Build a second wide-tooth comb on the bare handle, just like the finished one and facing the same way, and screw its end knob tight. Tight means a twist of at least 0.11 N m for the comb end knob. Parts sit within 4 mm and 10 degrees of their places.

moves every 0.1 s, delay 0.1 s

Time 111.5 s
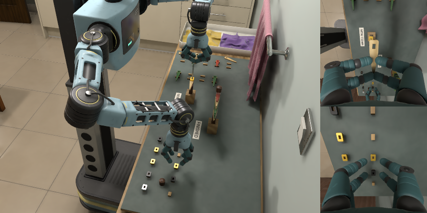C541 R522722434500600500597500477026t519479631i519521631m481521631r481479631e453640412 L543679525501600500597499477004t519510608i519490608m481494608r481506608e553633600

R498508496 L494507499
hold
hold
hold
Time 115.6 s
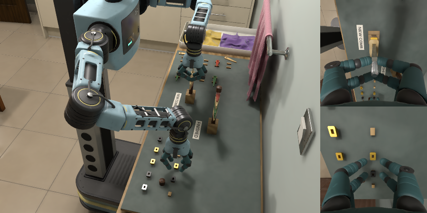C541 R521726432500600499597500477026t519479631i519521631m481521631r481479631e454641412 L541701524500600500597500477004t519510608i519490608m481494608r481506608e553643600

L500513501
L500510501
hold
Li500501499m500502499
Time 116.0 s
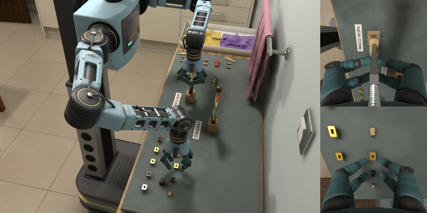C541 R521726432500600499597500477026t519479631i519521631m481521631r481479631e454641412 L541706524500600500597500477004t519510608i519490608m481494608r481506608e553645599

Lm500501500r500499500
Lt500501500i500499500m500499500r500501500
Lt500504500i500497500m500497500r500504500
Lt500506500i500494500m500494500r500506500
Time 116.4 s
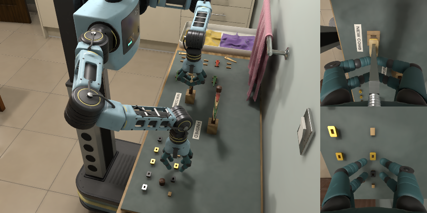C541 R521726432500600499597500477026t519479631i519521631m481521631r481479631e454641412 L541707524500600500597500477004t519510608i519490608m481494608r481507608e553646600

Lt500510501i500490501m500486501r500513501
Li500491501r500512501
hold
L499500501
